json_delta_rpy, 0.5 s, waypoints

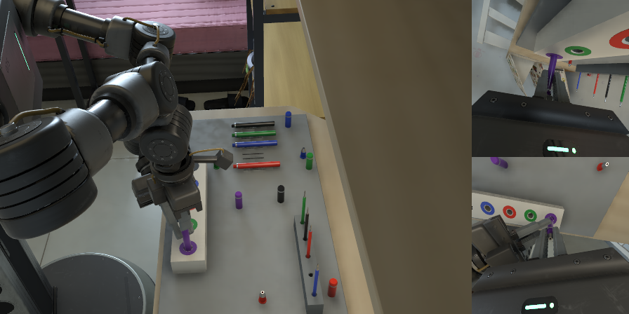R 396 -358 1036, 0 1 -100, 20 -98 -1, 11. L 394 -348 994, 20 -85 -49, 97 23 0, 12. Base. Camera 382 -942 1742, 14 70 -70, 97 -24 -4

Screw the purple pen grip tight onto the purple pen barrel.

{"right": {"position": {"x": -0.1, "y": 0.4, "z": -0.2}, "rotation": {"roll": -0.1, "pitch": 0.6, "yaw": -70.7}, "grip": 0.00}, "left": {"position": {"x": 0.2, "y": 0.4, "z": -0.2}, "rotation": {"roll": 0.0, "pitch": -0.2, "yaw": 0.0}, "grip": 0.00}}
